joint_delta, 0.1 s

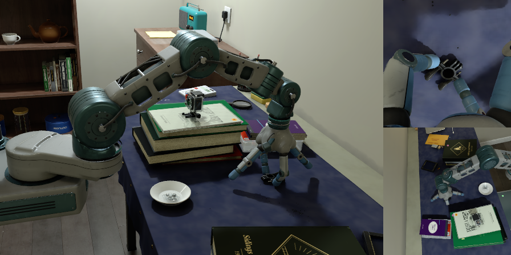R joints 33 -38 53 68 0 59 -86, 693 -50 18, 0 0 -100, 0 100 0, 41, tips 0 -30 158, 124 0 138, 0 30 158, -124 0 138. Torso joints 505. Camera 125 -958 634, 30 86 -41, 95 -31 4

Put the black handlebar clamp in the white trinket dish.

R499501502498499500501483t500503499i500500500m500496499r500500500
